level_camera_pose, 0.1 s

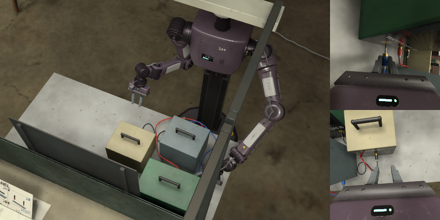R -150 1806 1181, -18 90 -39, -90 0 43, 34. L 179 1982 811, -78 62 -9, -62 -74 26, 16. Base. Camera 2046, 0 85 53, 100 0 0
R463951545482590461410500543034 L545996453422562491438426526016 B500500500

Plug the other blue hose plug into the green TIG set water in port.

L544996452422562491438426526000
